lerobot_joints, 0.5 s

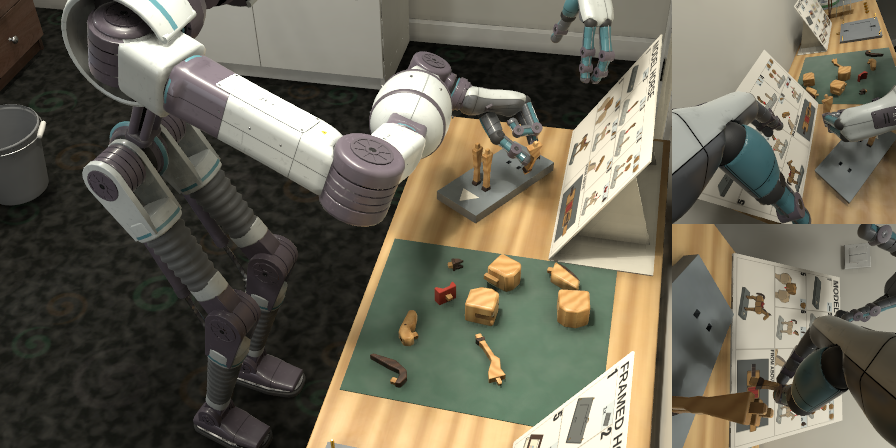R joints 100 11 -104 110 3 -92 43, 685 156 125, 68 -45 -58, 64 75 17, 0, tips 22 45 153, 25 68 155, 9 56 79. L joints 78 57 -37 94 94 -83 -17, 715 336 249, -21 -10 -97, -66 75 6, 119, tips 21 14 152, 30 -130 154, 6 -130 154. Torso joints 467. Camera 1038 -1330 1290, -35 66 -66, 91 41 -7
{"right_j1.pos": 100.1, "right_j2.pos": 11.4, "right_j3.pos": -103.7, "right_j4.pos": 109.7, "right_j5.pos": 2.9, "right_j6.pos": -91.7, "right_j7.pos": 42.8, "right_grip.pos": 0, "right_thumb_x.pos": 21.7, "right_thumb_y.pos": 44.8, "right_thumb_z.pos": 152.7, "right_index_x.pos": 25.2, "right_index_y.pos": 67.8, "right_index_z.pos": 155.0, "right_middle_x.pos": 8.9, "right_middle_y.pos": 55.6, "right_middle_z.pos": 79.0, "left_j1.pos": 77.5, "left_j2.pos": 56.8, "left_j3.pos": -37.4, "left_j4.pos": 93.6, "left_j5.pos": 94.0, "left_j6.pos": -83.4, "left_j7.pos": -17.0, "left_grip.pos": 100, "left_thumb_x.pos": 21.4, "left_thumb_y.pos": 13.6, "left_thumb_z.pos": 151.9, "left_index_x.pos": 29.9, "left_index_y.pos": -129.6, "left_index_z.pos": 153.6, "left_middle_x.pos": 5.8, "left_middle_y.pos": -130.1, "left_middle_z.pos": 154.5, "t1.pos": 467.2}

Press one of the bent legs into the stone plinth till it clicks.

{"right_j1.pos": 99.5, "right_j2.pos": 0.9, "right_j3.pos": -115.9, "right_j4.pos": 105.2, "right_j5.pos": -10.9, "right_j6.pos": -92.0, "right_j7.pos": 36.0, "right_grip.pos": 0, "right_thumb_x.pos": 25.0, "right_thumb_y.pos": 61.7, "right_thumb_z.pos": 146.8, "right_index_x.pos": 27.9, "right_index_y.pos": 49.7, "right_index_z.pos": 148.0, "right_middle_x.pos": 8.9, "right_middle_y.pos": 55.7, "right_middle_z.pos": 79.0, "left_j1.pos": 77.7, "left_j2.pos": 56.7, "left_j3.pos": -37.3, "left_j4.pos": 93.7, "left_j5.pos": 93.9, "left_j6.pos": -83.4, "left_j7.pos": -16.9, "left_grip.pos": 100, "left_thumb_x.pos": 21.4, "left_thumb_y.pos": 13.5, "left_thumb_z.pos": 151.9, "left_index_x.pos": 29.9, "left_index_y.pos": -129.6, "left_index_z.pos": 153.6, "left_middle_x.pos": 5.8, "left_middle_y.pos": -130.1, "left_middle_z.pos": 154.5, "t1.pos": 466.0}
